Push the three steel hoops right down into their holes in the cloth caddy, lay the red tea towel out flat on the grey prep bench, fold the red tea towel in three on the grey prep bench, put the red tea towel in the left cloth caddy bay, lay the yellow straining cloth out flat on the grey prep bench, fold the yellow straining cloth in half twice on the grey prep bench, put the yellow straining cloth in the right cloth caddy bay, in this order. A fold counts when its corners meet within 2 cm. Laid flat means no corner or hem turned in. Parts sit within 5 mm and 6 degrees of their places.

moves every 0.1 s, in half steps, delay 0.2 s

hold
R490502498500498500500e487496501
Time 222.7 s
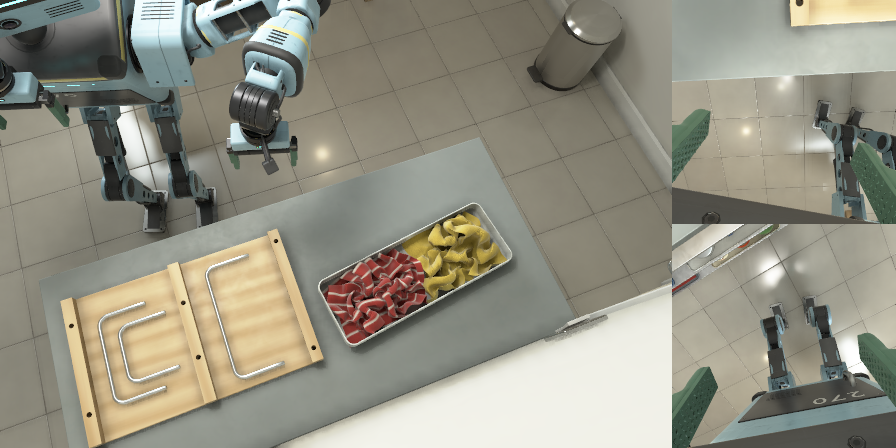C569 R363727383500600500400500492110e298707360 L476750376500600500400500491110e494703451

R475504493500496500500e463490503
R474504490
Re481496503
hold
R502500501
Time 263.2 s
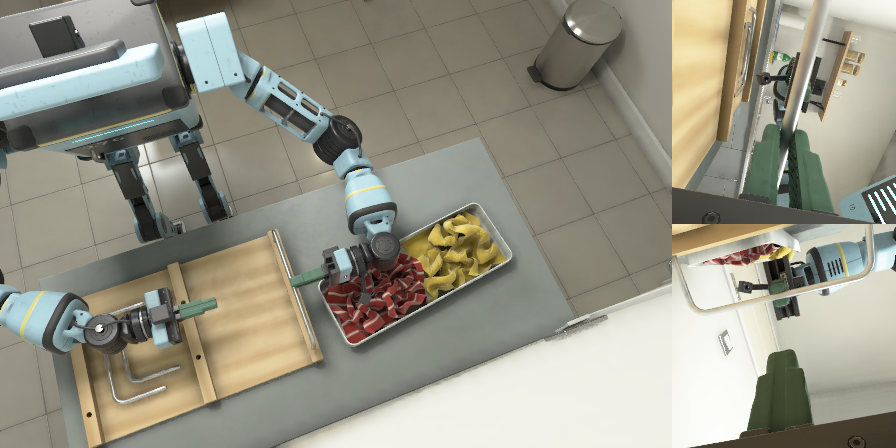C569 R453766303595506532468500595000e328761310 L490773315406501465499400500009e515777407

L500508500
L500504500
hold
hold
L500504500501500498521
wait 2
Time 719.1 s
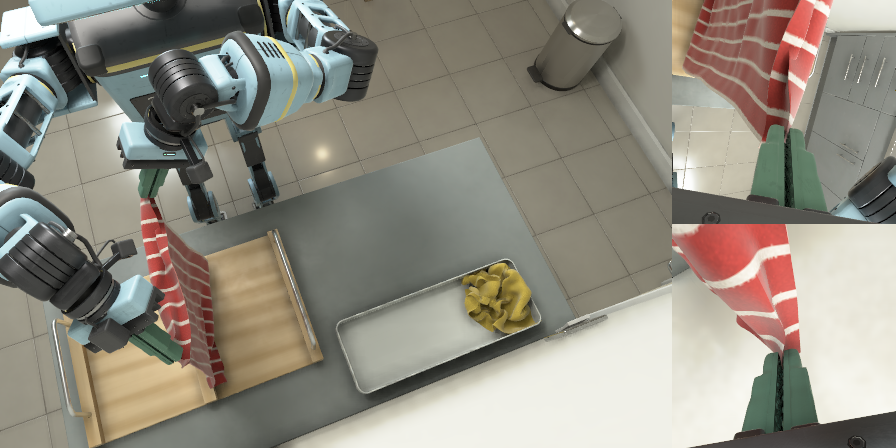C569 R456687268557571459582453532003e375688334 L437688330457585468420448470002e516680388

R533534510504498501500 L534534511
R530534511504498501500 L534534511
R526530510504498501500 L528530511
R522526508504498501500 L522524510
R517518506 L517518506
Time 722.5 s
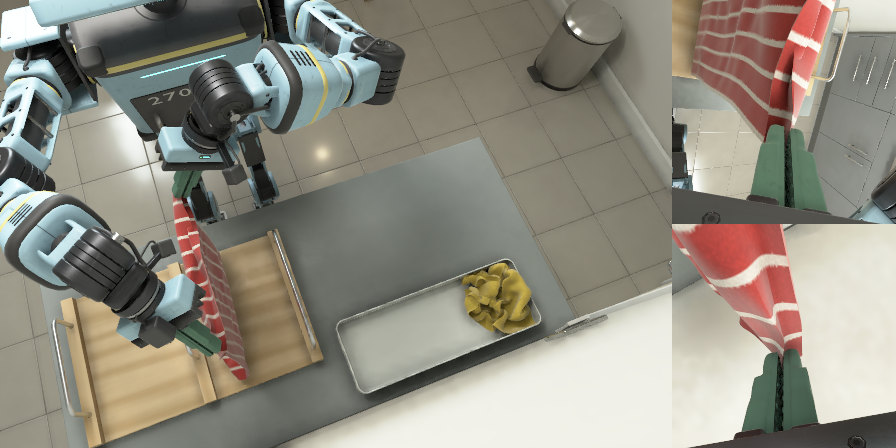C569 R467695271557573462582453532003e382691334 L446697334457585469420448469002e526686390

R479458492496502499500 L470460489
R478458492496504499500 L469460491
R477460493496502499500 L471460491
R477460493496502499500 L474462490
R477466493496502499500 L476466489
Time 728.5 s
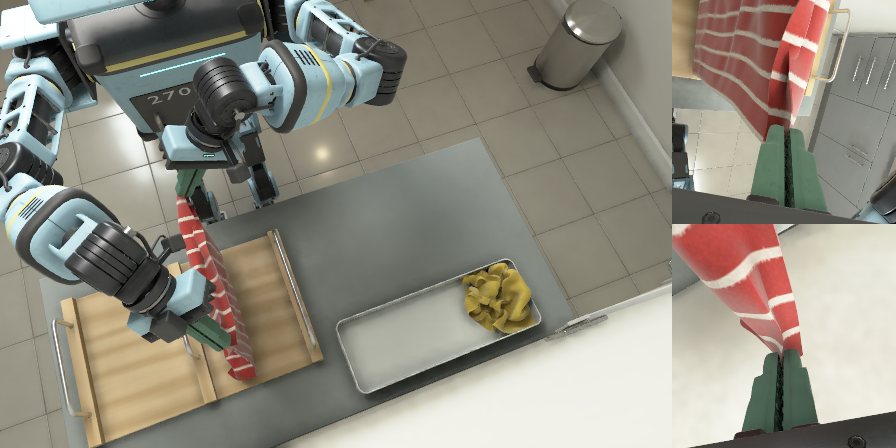C569 R471695273556574463582453532003e386690335 L448698335457585468420448469002e528687391

hold
R496494499 L494494498
R490490498498500499500 L490488498
R484484496 L486484497e487482500
R483480494499502497500 L483482494
R482476491497502497500 L479478492
R479468488494502498500 L475470493
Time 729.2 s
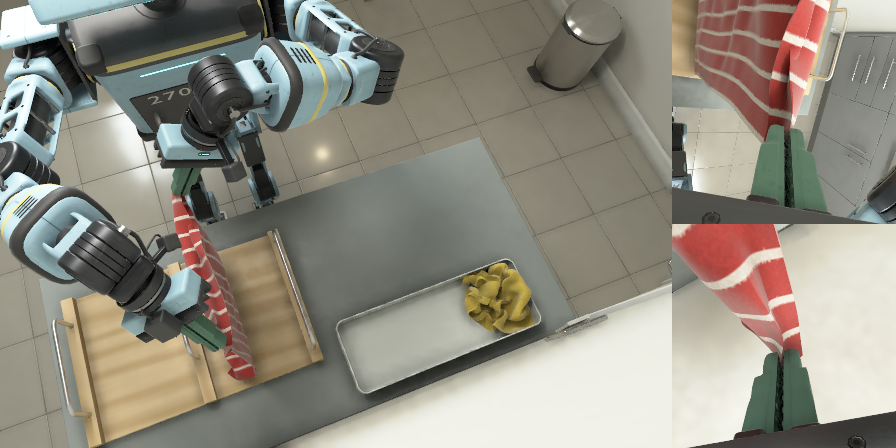C569 R469693273557573463582453533003e384689335 L446696335457585469420448469002e526685391

R475470488496502499500 L474470490
R473470488496504499500 L474470490
R473468488496504499500 L474470490
R475468488494502498500 L472468489
R474466490494502498500 L472466489
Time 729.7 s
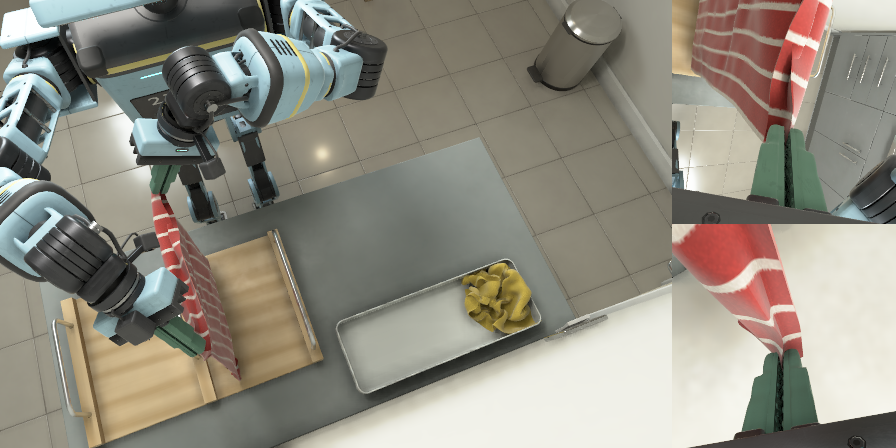C569 R463686270557571459582453532003e382686335 L440688332457585469420448469002e518680389

R474466490494504498500 L474468490
R477468493494504498500 L476472489
R481472495496502499500 L478474490
R485480494 L483480494
R489484494498500499500 L487488495
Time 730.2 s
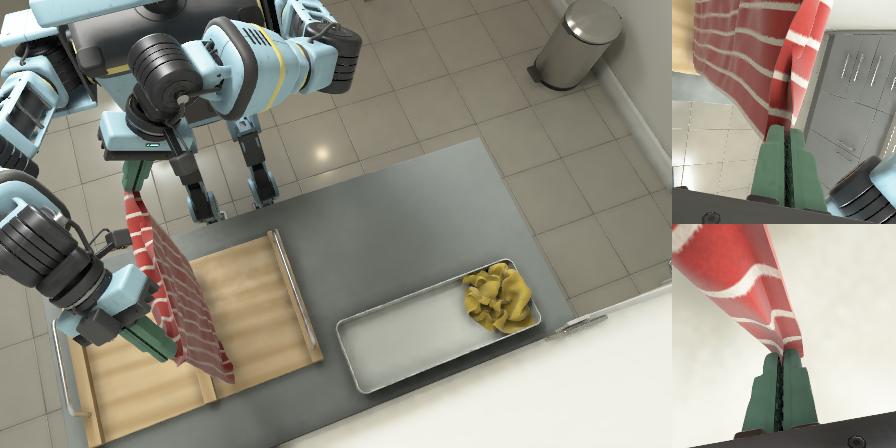C569 R456677267557568454582453532003e379683337 L433680329457585469420448469002e507675388

R493490495 L491494496
L494498498
R498498499 L496498499
hold
L498500499
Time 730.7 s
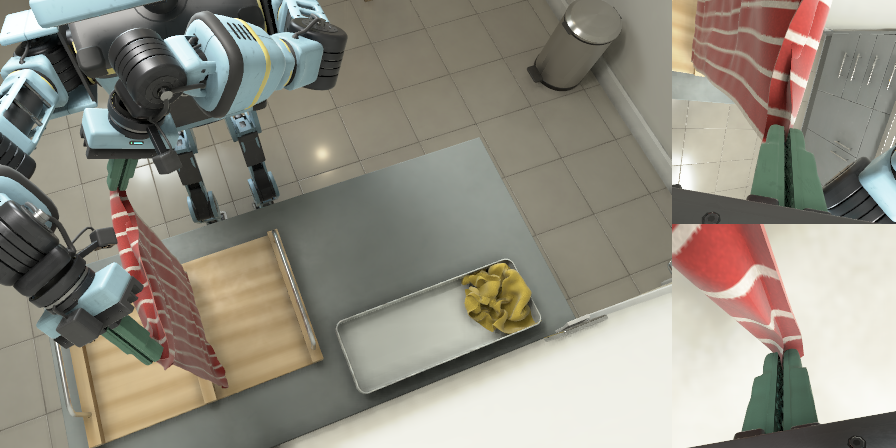C569 R453673266557567453582453533003e379681338 L430677328457585469420448469002e501673388

L500502500
R499502502 L502504501
L502506501
R502500501 L504510501
R504500501 L507514503
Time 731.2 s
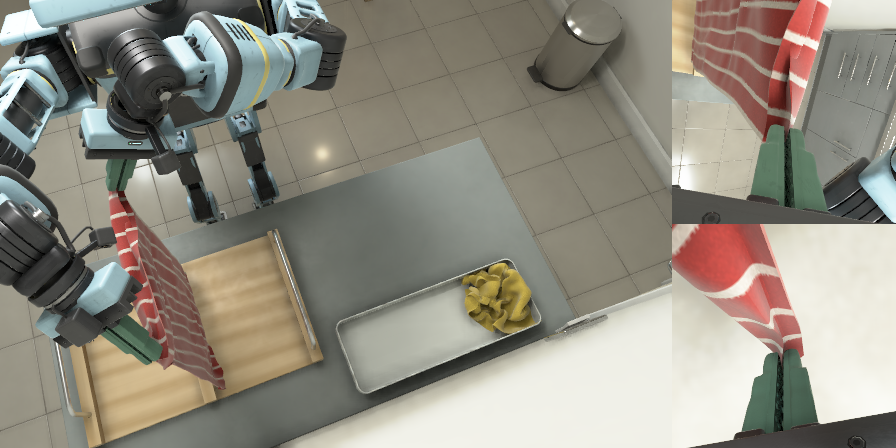C569 R453673266557567453582453533003e378681338 L429677328457585468420448469002e501673387

R507500503 L509516504
R507500503 L511516504
R509500504 L513518505
R511502504 L513518505e526506505
R511504504 L515518506
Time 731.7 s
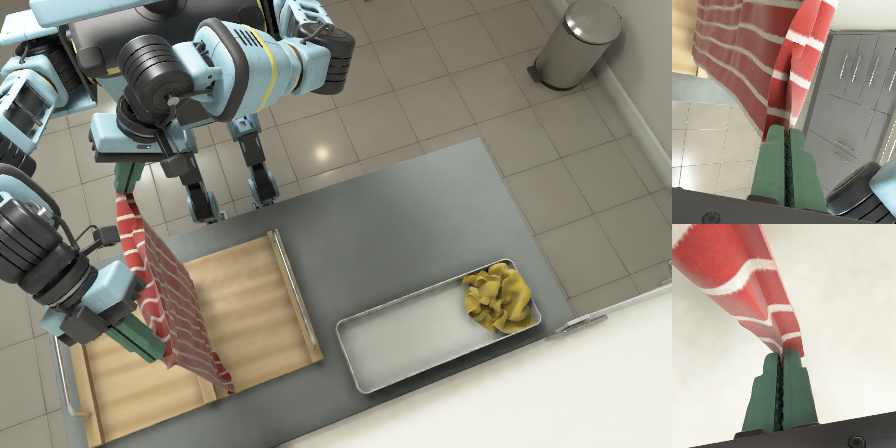C569 R454673267557567453582453533003e379681338 L431680328457585468420448469002e505675387

R509504504 L516518508
R507510503 L519522507
R507508503 L517516506
R507508503502500501500 L514512508
R507510503 L514514508
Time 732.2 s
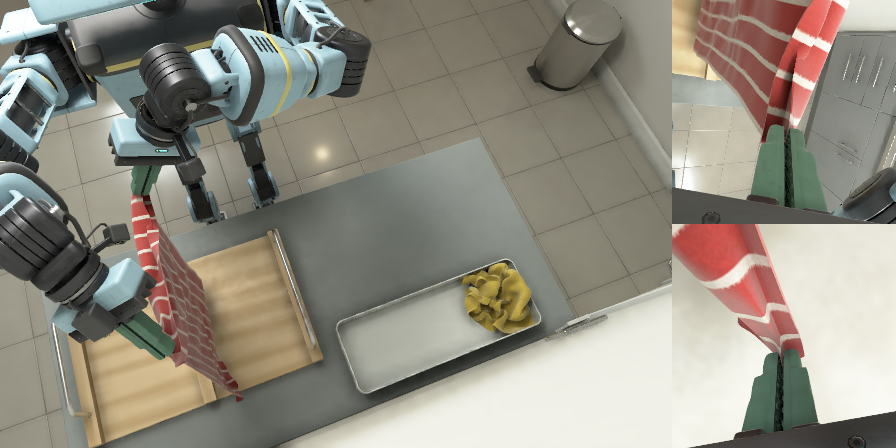C569 R457674268557567453582453533003e380681338 L436686330457585468420448469002e512678388

R508510501502500501500 L514514508
R508512501502498501500 L513514505
R510514502502498501500 L511514504
R510514502502498501500 L514514503
R511514504504498501500 L511512504
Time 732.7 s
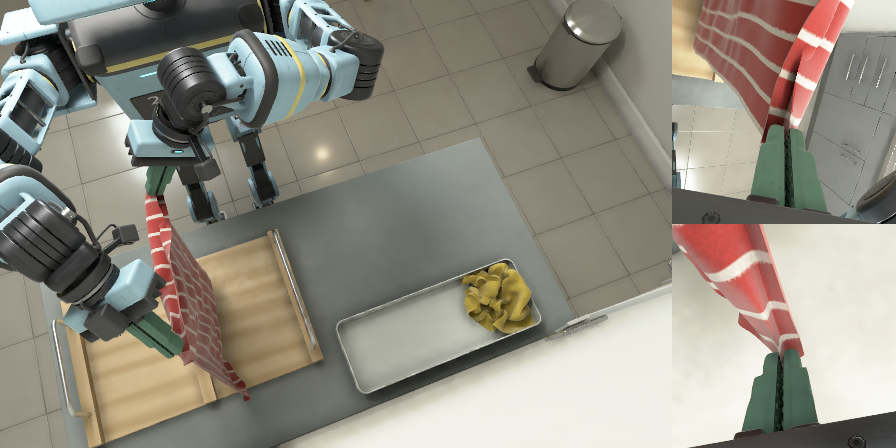C569 R459677269557569455582453532003e381682337 L440689332457585468420448470002e518681388

R512514507 L511512506
R514516508502500501500 L511512506
R515518506502500501500 L511512506
R517520506502498501500 L511512506
R519524505502498501500 L513512505
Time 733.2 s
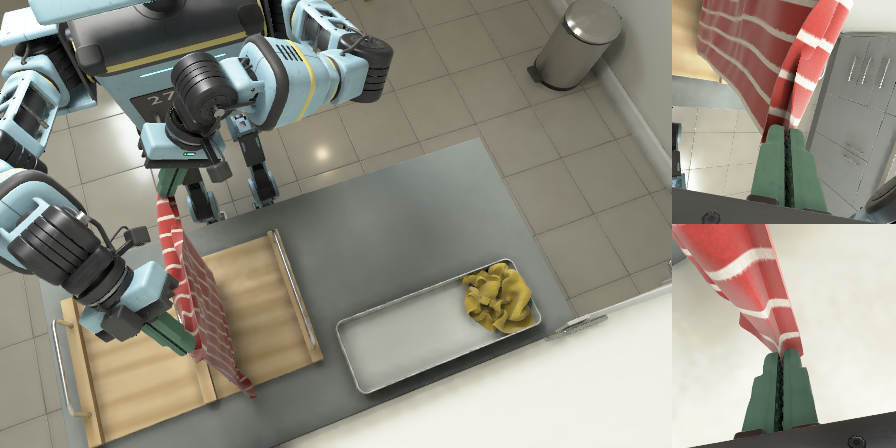C569 R462681270557570457582453532003e382684337 L443693333457585468420448469002e522683389

R521526506504498501500 L513512505
R522528508504498501500 L513512505
R522530508504498500500 L513514505
R522532508504498500500 L511516504
R520528510504498501500 L511514504
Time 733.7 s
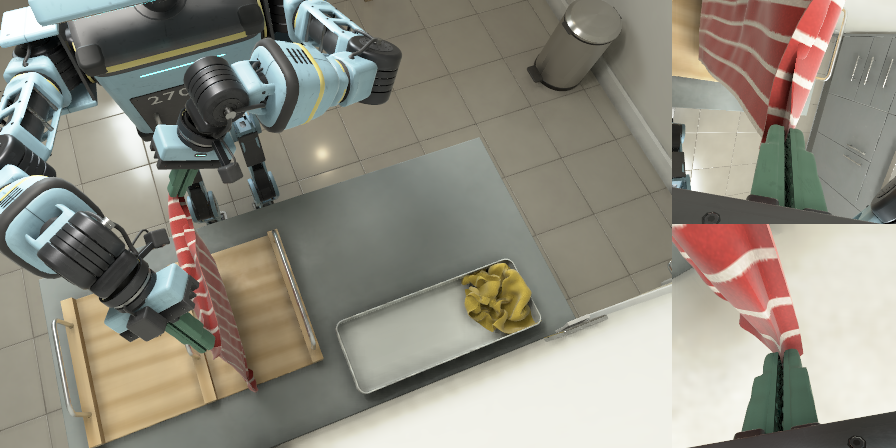C569 R467687272557572460582453532003e384686336 L446696334457585468420448470002e526686390

R518522509504498501500 L511510504
R516518508 L507508503
R513512505 L505506504
R506506502
hold
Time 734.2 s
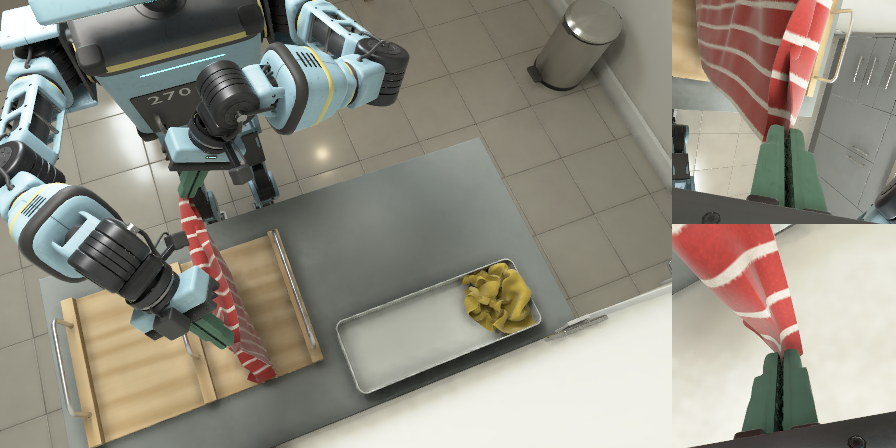C569 R473695274557574463582453532003e387690335 L449700335457585468420448469002e529688391

hold
hold
hold
hold
hold
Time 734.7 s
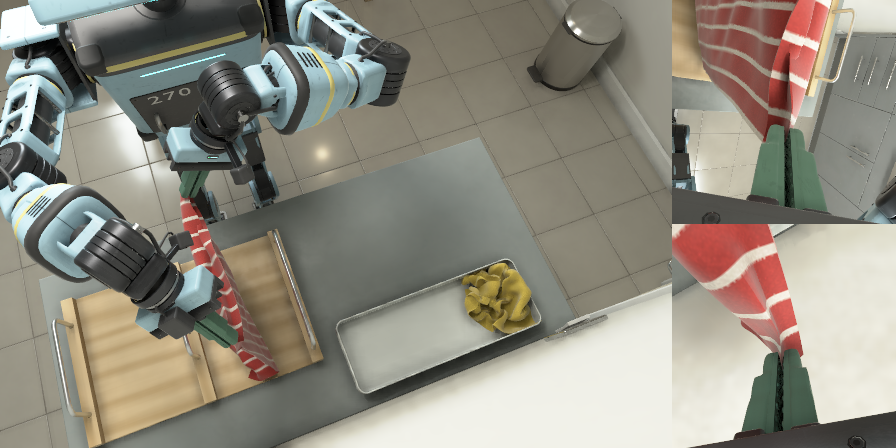C569 R474696275557574463582453532003e387690335 L449700336457585469420448469002e530688391

hold
hold
hold
hold
hold
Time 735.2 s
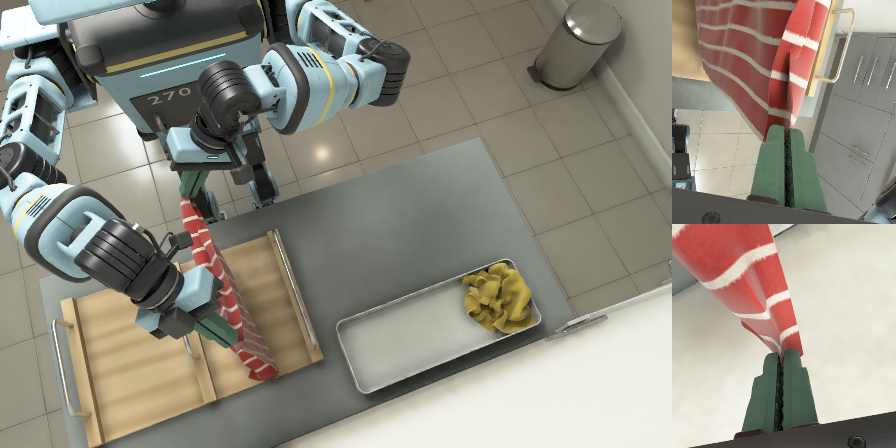C569 R474695275557574463582453532003e387690335 L449700336457585469420448469002e530688391

hold
hold
hold
R496496499 L496496499
R491492496 L493492497
R487488495498500499500 L489486496
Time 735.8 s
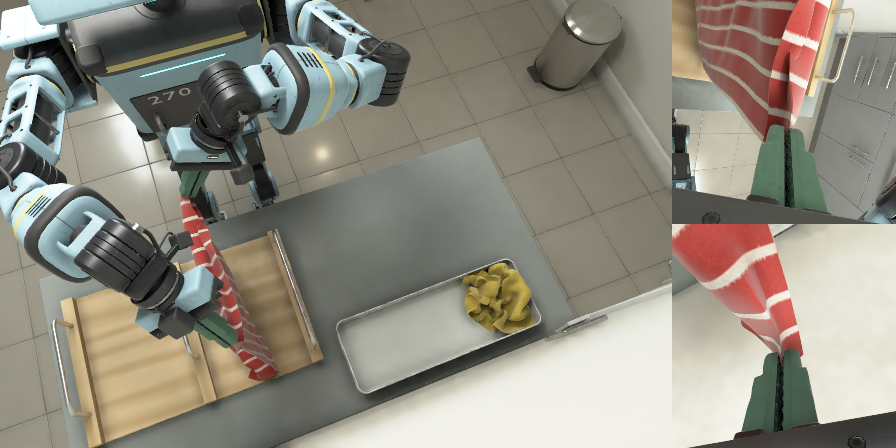C569 R474695274557574463582453532003e387690335 L449700336457585468420448469002e530688391

R486486492 L485484494
R482484491498502499500 L483480494
R479484492498502499500 L483478494
R478482492498502499500 L481476493
R476482491498502499500 L480476490e477478498
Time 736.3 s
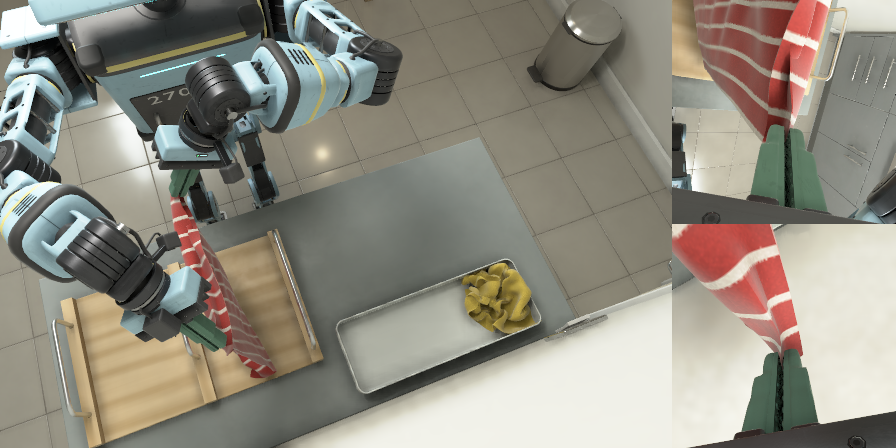C569 R470692273557573462582453532003e385689335 L446696334457585469420448469002e526686390

R476484491496500499500 L482478491
R479486492 L483482494
R481480495498502499500 L482480496
R481486495498502499500 L485486494
R483488494 L485486494
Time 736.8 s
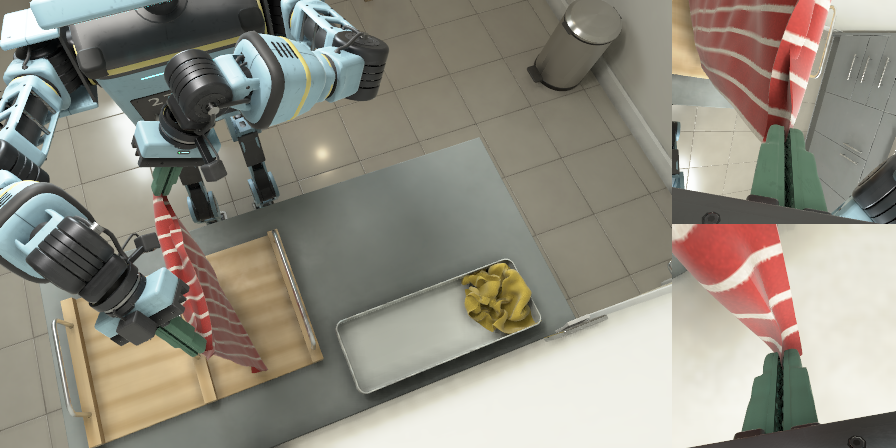C569 R463687270557571460582453533003e381688335 L441690332457585469420448469002e520681389

R484486492498502499500 L485486494
R486488492498502499500 L485486494
R485490494 L485486494
R487492495 L487488495
R489494496 L491492496
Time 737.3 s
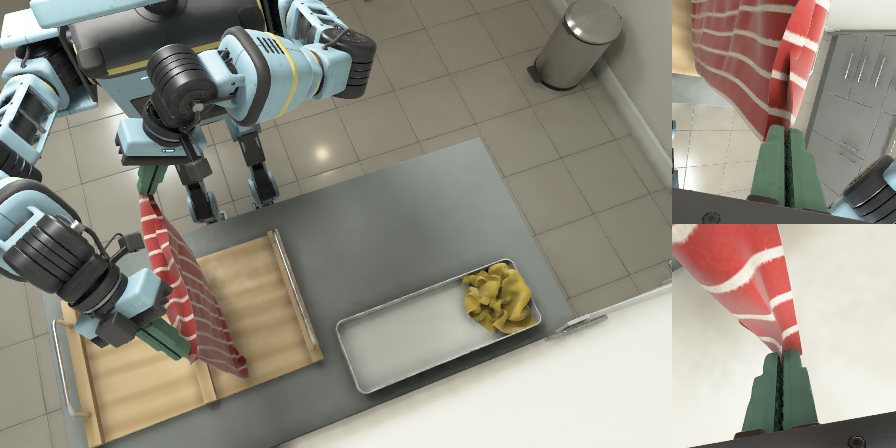C569 R459684269557571458582453532003e379686335 L437686331457585469420448469002e514679388

R491498495 L497494497
R494498498 L498496499
R496500499
R497500501498500499500 L498500499
hold
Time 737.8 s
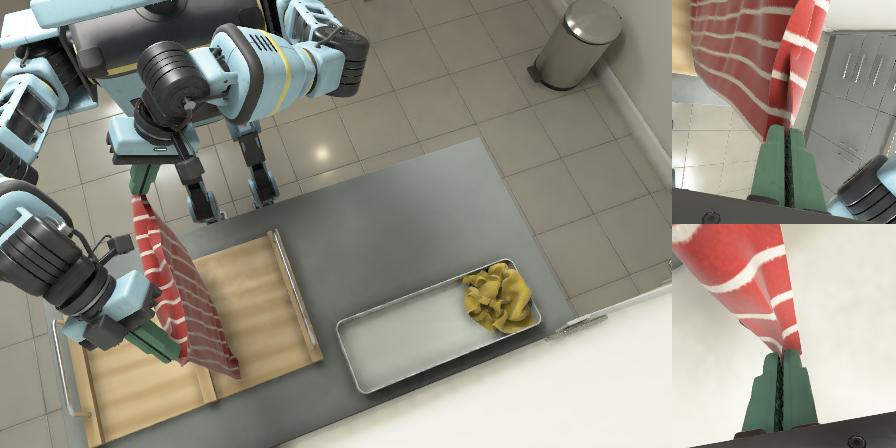C569 R456683268557571458582453532003e378686335 L435684330457585469420448469002e511677388

hold
hold
R500500500 L500500500
hold
hold
hold
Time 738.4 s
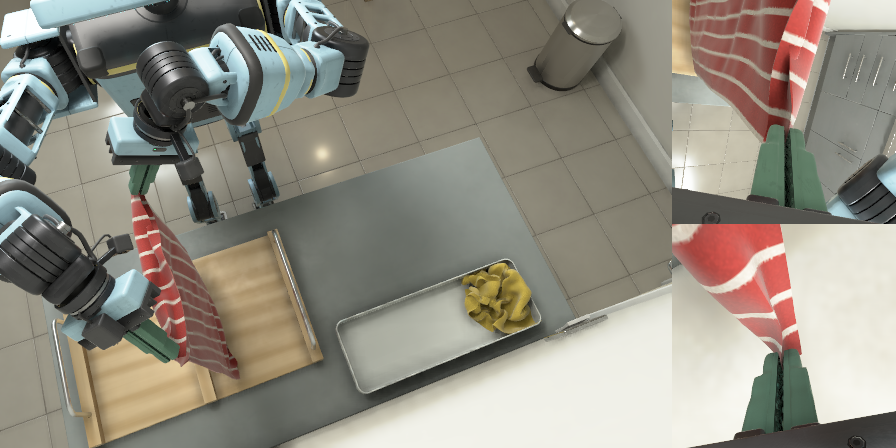C569 R456683268557570457582453532003e377686335 L435684330457585469420448469002e511677387

hold
R499494497 L498496499
R497488497 L496492499
R494482498498502499500 L494488498
R494480500 L494486498
R493478497496502499500 L493484497
R493480497496502499500 L492484499
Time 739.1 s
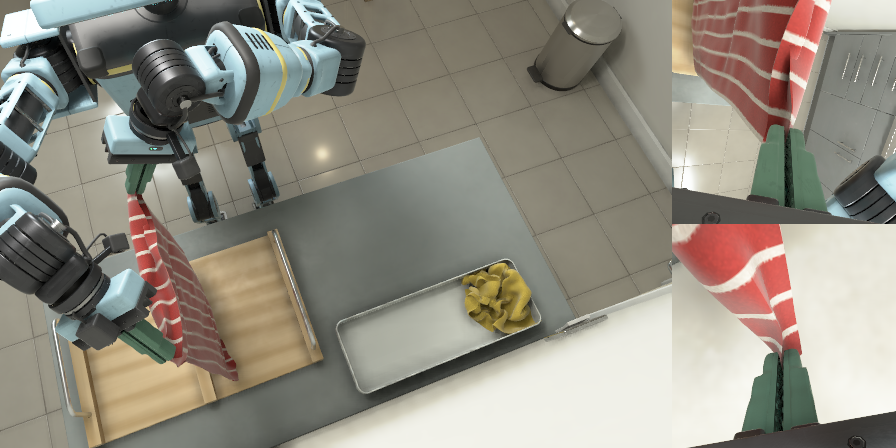C569 R455680267557570456582453532003e377685336 L434682329457585469420448469002e509676387

R489486496 L493488497
R489492496 L493492497
R491496495 L495494496
R491498495 L496496499
L496498499
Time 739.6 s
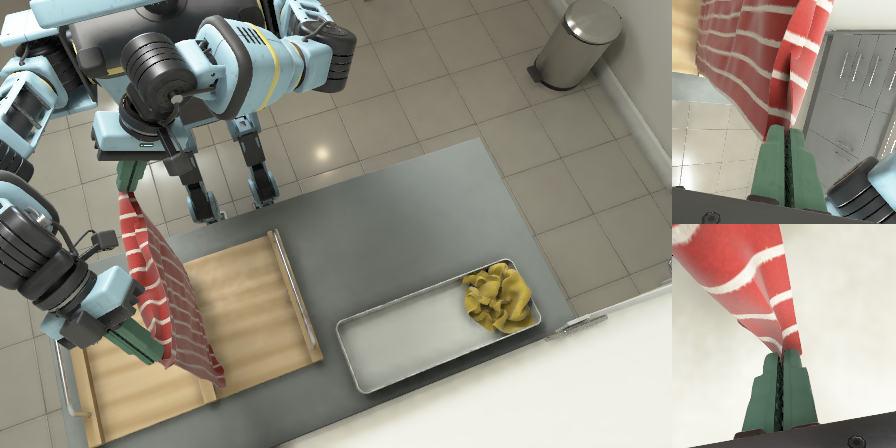C569 R453676266557569455582453532003e377683336 L432679329457585469420448469002e505674387

R496500499 L498500499
R500504500 L500502500
R502506501 L502504501
R506508502 L504506501
R509508504 L507508503
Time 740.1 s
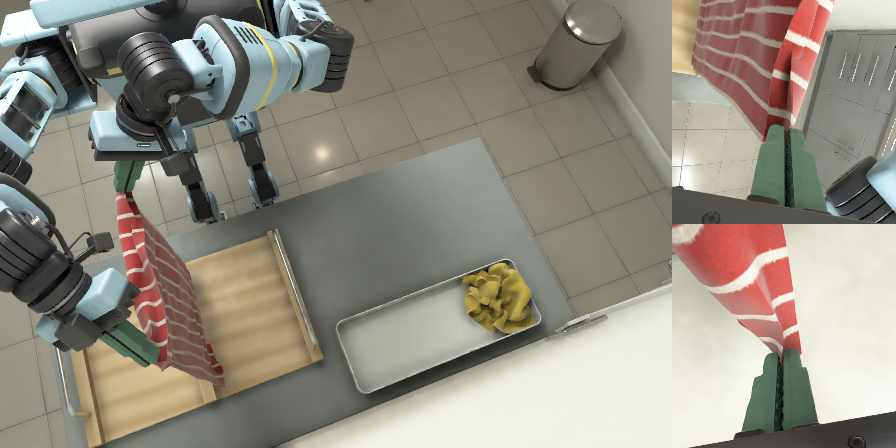C569 R452676266557569455582453532003e376683336 L431679328457585468420448469002e504674387

R513510505502498501500 L507510505
R515512506 L509512505
R516514504 L511514504
R516514504502500501500 L513514505
R517516506 L515514506
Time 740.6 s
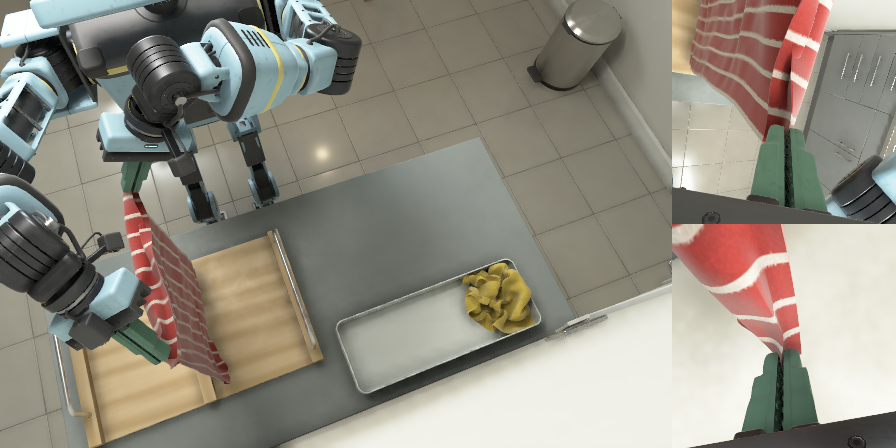C569 R454679267557569456582453532003e377684336 L433681329457585468420448470002e508676387

R518518509502498501500 L519514507
R518518509 L519518507
R521520508 L521520508e529510507
R522524508504498501500 L524528511
R526528510 L529532513
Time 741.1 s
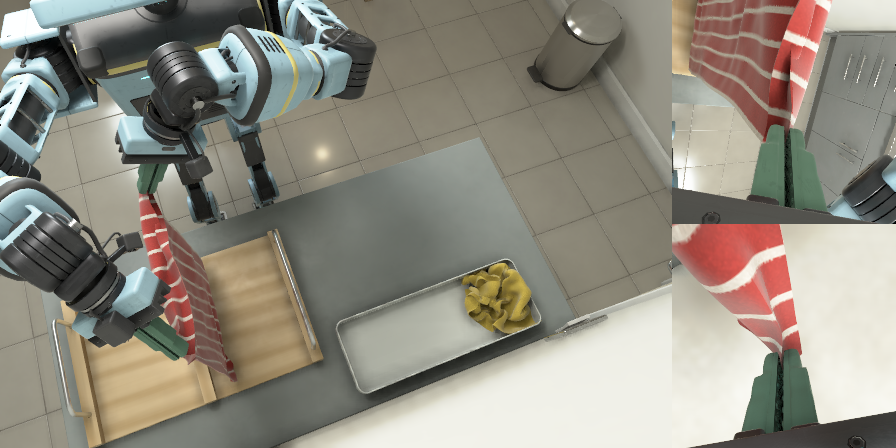C569 R459684269557570457582453532003e378686335 L438686331457585468420448469002e514679388

R531534509506498502500 L534538513
R534534513506496502500 L536536513
R534534513506496502500 L536534512
R534536513504498501500 L534536511
R534540513504498501500 L534536513
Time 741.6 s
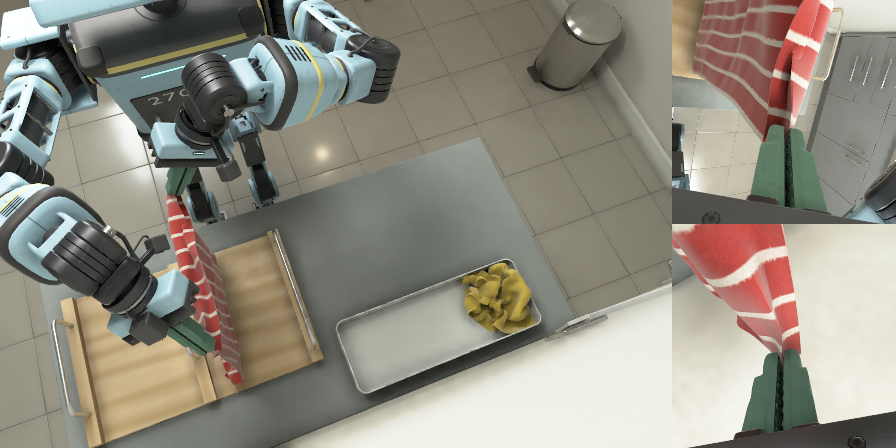C569 R467692272557573462582453532003e382689335 L446695334457585468420448470002e525684390

R532542512 L535538515e540520519
R530540511502498501500 L534536513
R529538513502498501500 L532534512
R527536512504498501500 L527530508
R524532509 L523526507
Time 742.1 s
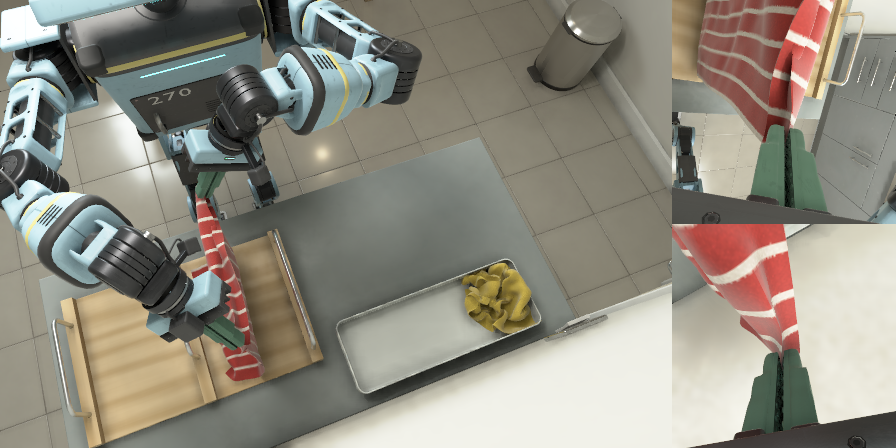C569 R476703275556575465582453533003e387694334 L456705338457585468420448469002e536691394

R519522507 L519520507
R514514508 L513514505
R509508505 L507508503
hold
hold
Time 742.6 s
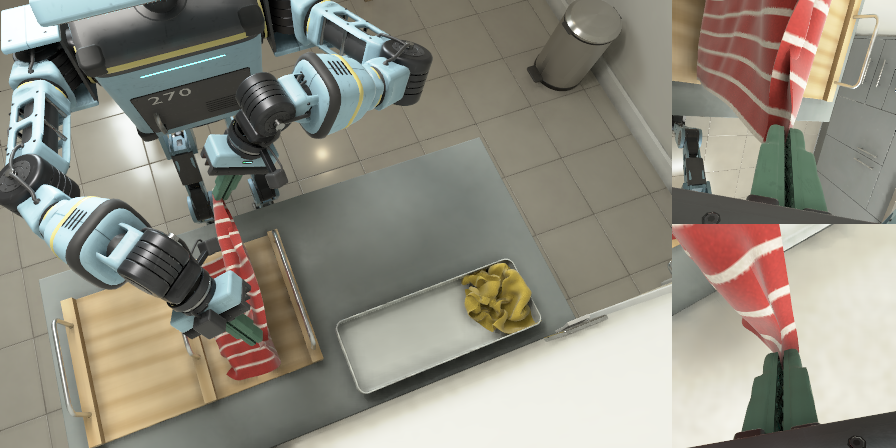C569 R481709277556575466582453533003e390697334 L461711340457585468420448469002e542696398

R498500499
hold
hold
hold
hold
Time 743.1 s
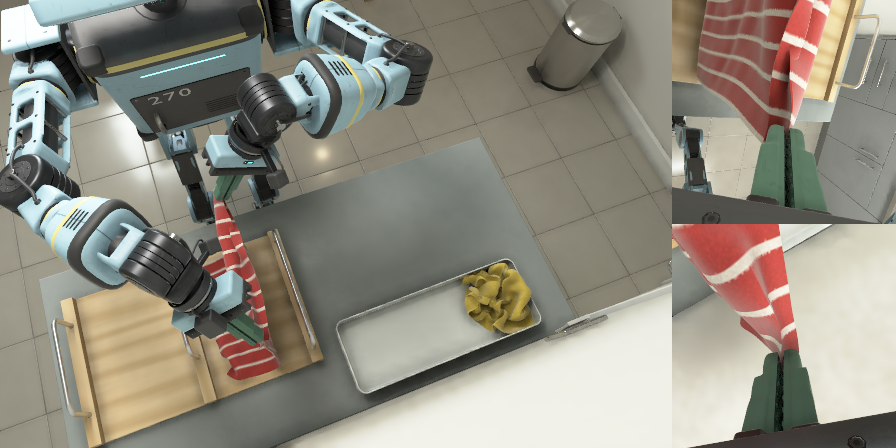C569 R482710277556575466582453533003e390697334 L461711340457585469420448469002e542696398

hold
hold
hold
R507506503 L504506501
R515512506 L509512504
R521520508502500501500 L516518504
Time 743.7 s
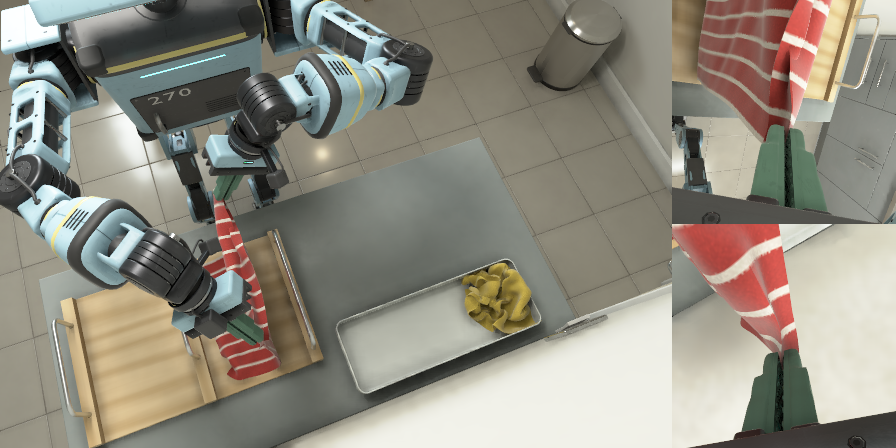C569 R482710277556575466582453533003e390697334 L461711340457585469420448469002e542696398

R522522508 L517520506
R526526510 L522524510
R529530513503498499500 L525526512
R533534515 L530528511
R536534513502498501500 L529528509
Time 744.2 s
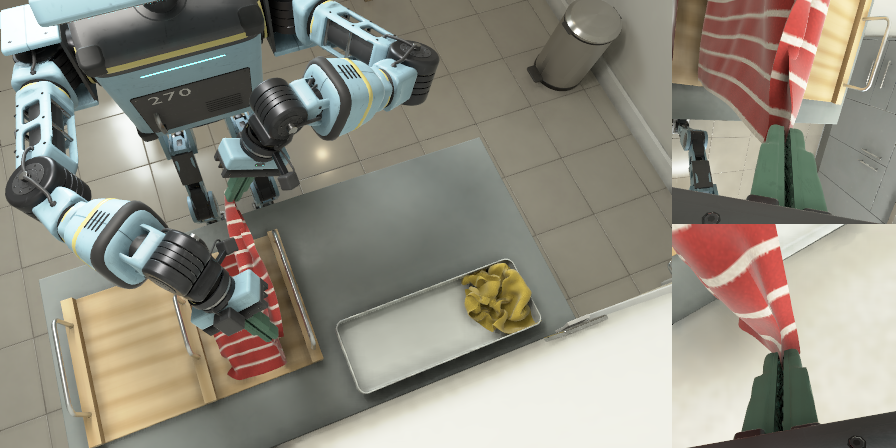C569 R488716280556576467582453532003e393699334 L466717342457585468420448470002e546700400

R532530512 L523528507
R524528509502500501500 L517526506
R511526504504500501500 L506522502
R502520501504498501500 L496518499
R489512496 L485512494
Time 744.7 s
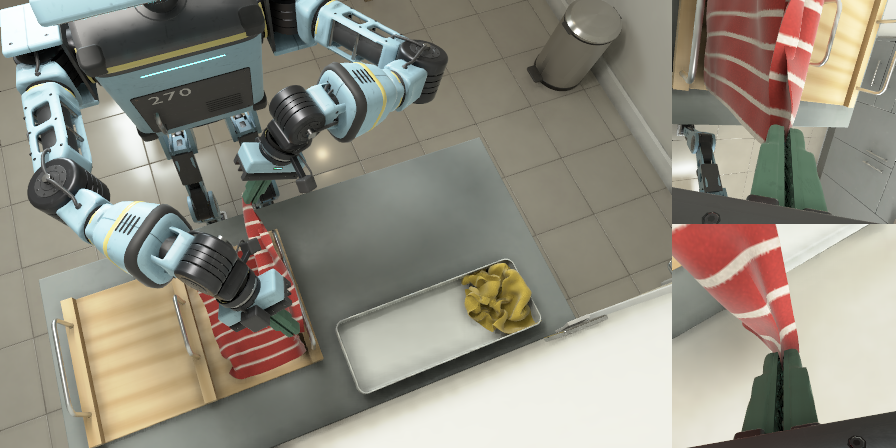C569 R496725283556577469582453532003e400703336 L472724344457585468420448469002e551706405

R479508492 L478506492e488492487
R476508491 L472506489
R474510490 L470508489
R472516489501498503500 L472516489499500497500
R473522488502498505500 L473518492
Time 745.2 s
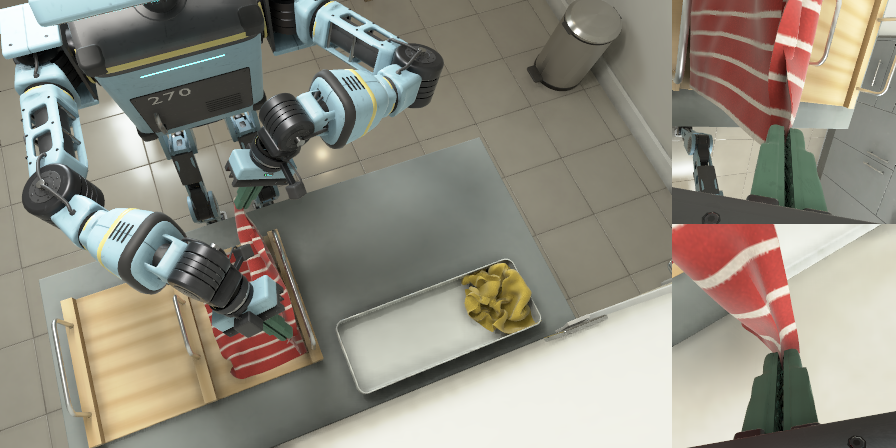C569 R492728282556578471582453532003e397705334 L467727342457585469420448470002e549706403

R475524488502498505500 L471522491499498497500
R475524486502498505500 L471526491500498496500
R473526488502498505500 L473528492
R472528489504498506500 L472526494499498497500
R471528491502498507500 L473528492500498496500
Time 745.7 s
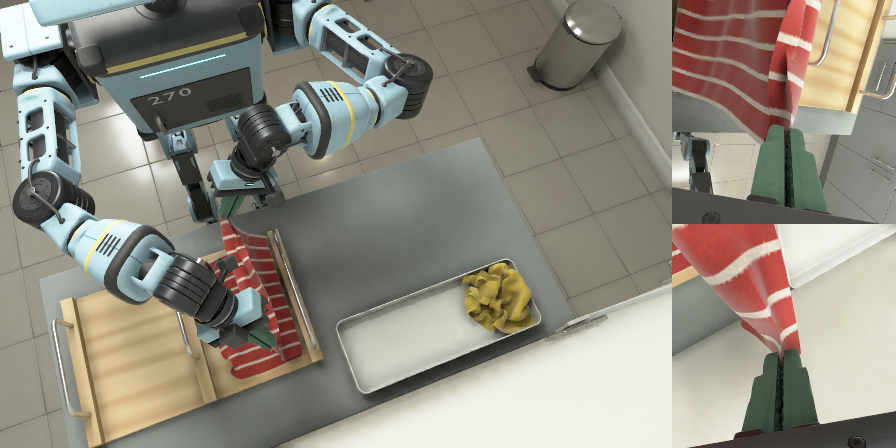C569 R485734278553580473583456533003e392708332 L459733339460586468419451469002e544706397

R471528491502498507500 L471528491500500496500
R472530489502498505500 L473528488499500497500
R473532488502498505500 L475528486499498497500
R475530486502498505500 L476528491499498497500
R477528487502498507500 L475528493497500497500
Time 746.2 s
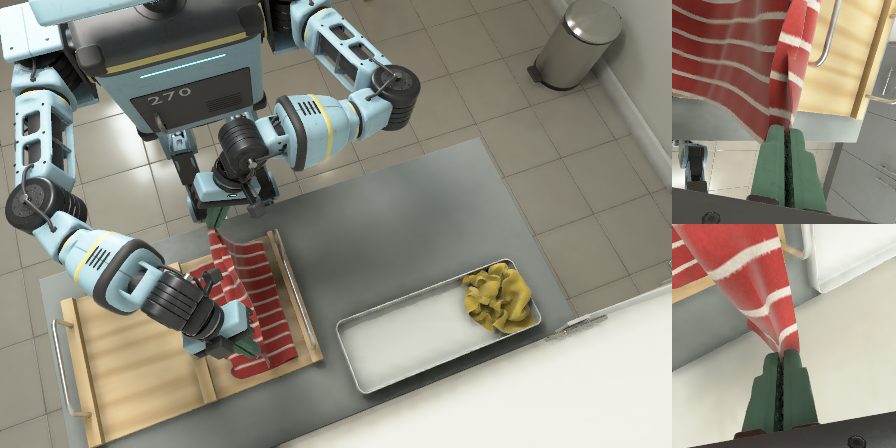C569 R477742275549584476585460533003e387711331 L452741336463587467417453468002e538708392

R476528489502500507500 L475528493497500497500
R476528489502500505500 L475526493499498497500e478500485
R478526492502498505500 L478524492
R482520496502498505500 L480518490499500497500
R487514495 L486516492
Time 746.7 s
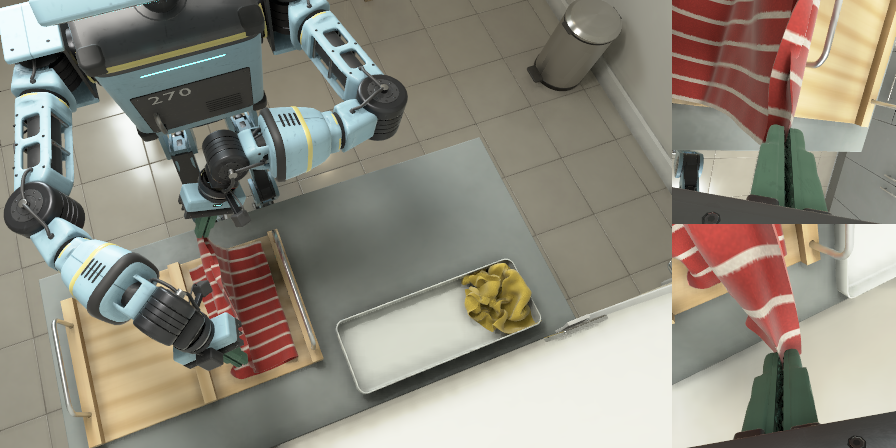C569 R470750272544587478587464534003e385714330 L445748334466587465417455468002e533710387

R489510494 L491512495
L495506496
R498502499 L498502499
hold
hold
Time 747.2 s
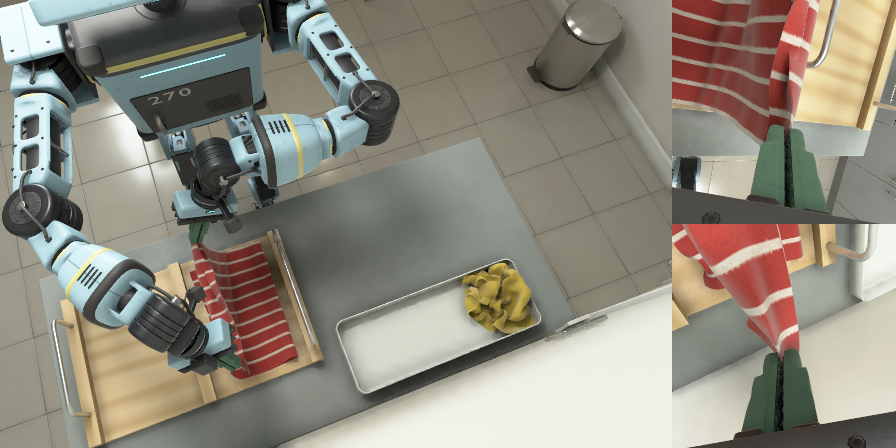C569 R467753271543588479587465534003e384716330 L442752332467588465416456468002e529711385

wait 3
R498502499 L496500499
R496502499 L493500497
R494504500 L489500496
R494504500 L485500494
R492508499 L483502494
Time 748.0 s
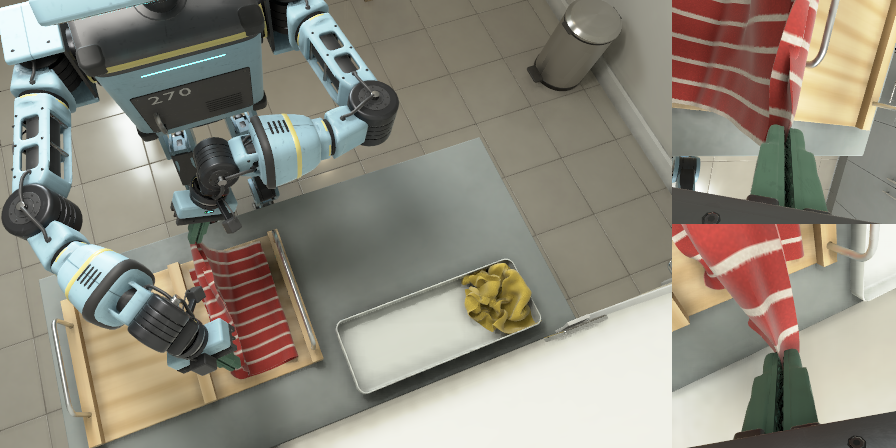C569 R467753271543588479587465534003e383716330 L441752332467588465416456468002e528711385

R491510496 L484504492
R489514494 L482510491
R488514493 L479514492
R487514495 L483516494
R491510496 L485514494
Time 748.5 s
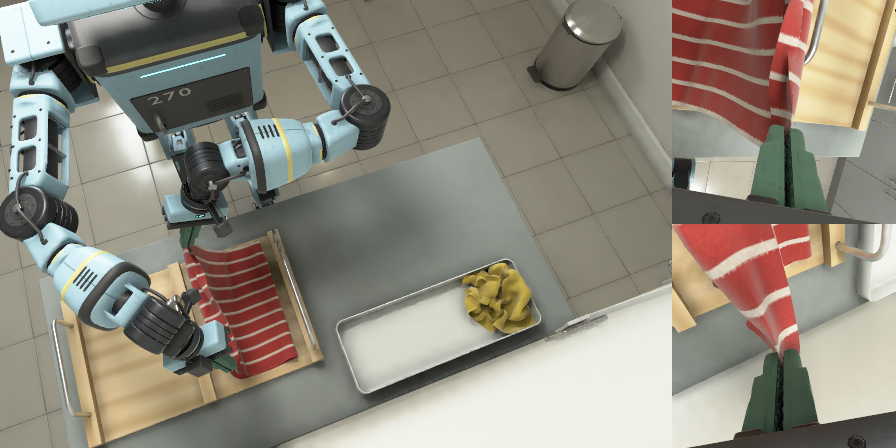C569 R464755270543588479587465534003e381717329 L437753330467588465416456468002e524712382

R493508497 L487512495
R494506500 L491508496
R496504500
hold
L500500500
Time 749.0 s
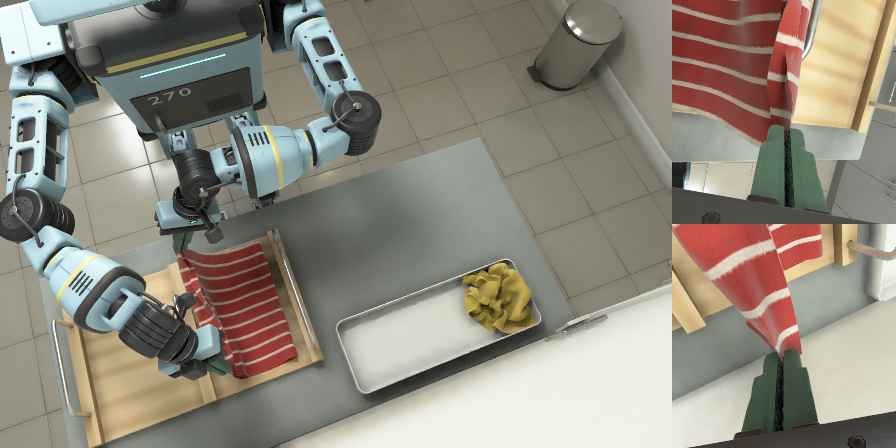C569 R462758269543588479587465534003e379719329 L433756329467588465416456468002e521714380

hold
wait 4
L496498499499500502500
R500498500501500498500 L493496497499500504500
R500498500502500494500 L489496496498500506500
R500498500501500492500 L485496494497500507500
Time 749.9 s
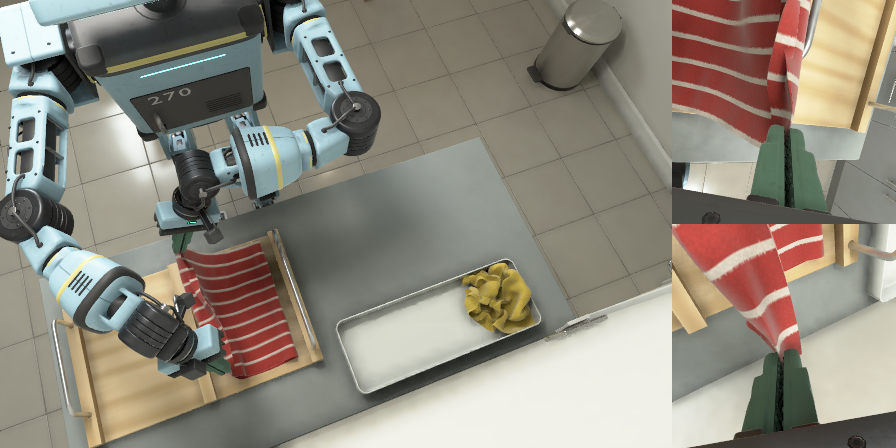C569 R462758269543588479587465534003e378719329 L432756329467587465416455468002e521714380

R500498500502500490500 L483496494496500511500
R499496502502500490500 L481496493495500513500e502506501
R500498500502502490500 L481496493495500513500
R500498500502502490500 L479494492495500513500
R500498500502500490500 L479498494495500513500
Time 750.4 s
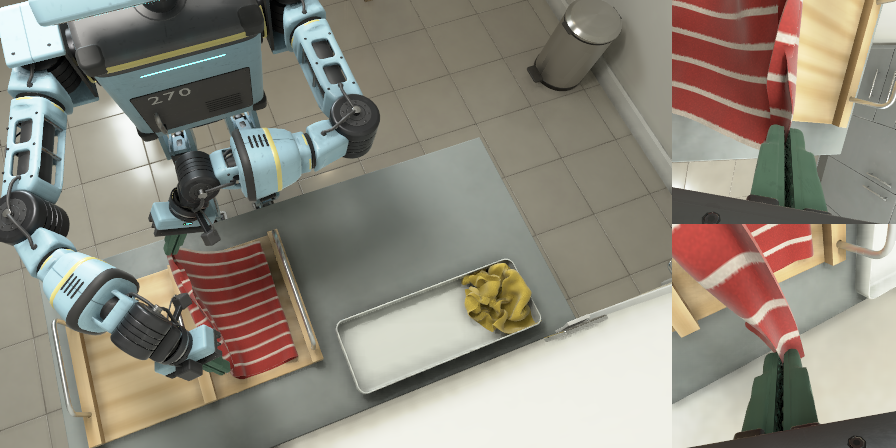C569 R462758269549585481585459534003e375721329 L428755327460583462420447470002e520716380

R499498497502500490500 L483498494495500513500
L487500495
L490500498
L494500500
hold
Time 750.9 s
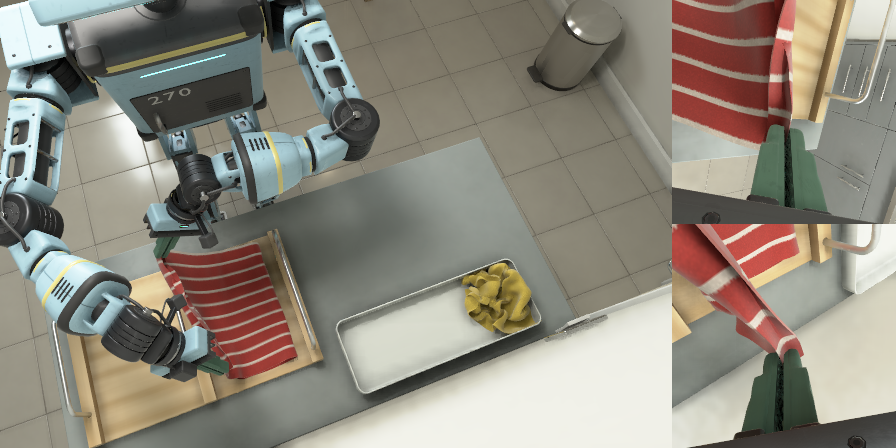C569 R461757269556581481581451532003e372723329 L424755325451577459426438472002e520720380

hold
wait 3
R499504497 L499506504
R495508496499500502500 L500512504
R491512495 L502516505501500498500
R489512494499500504500 L503518503501500496500
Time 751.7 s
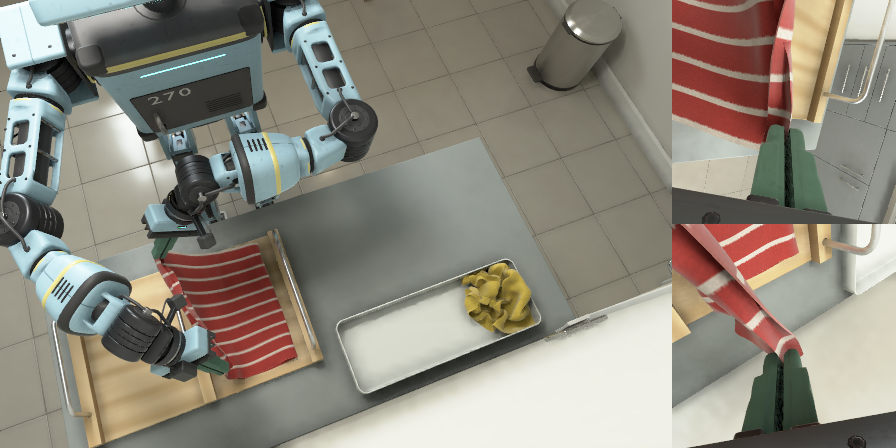C569 R461757269556581482581451532003e372723329 L423755325451577458426438472002e520720380

R487514495498500506500 L503524503504500495500
R487514495500500506500 L503526503504500495500
R485516494500500506500 L506528502502502494500
R485516494498500506500 L507530503502502494500
R486518492498500506500 L506532502503500493500
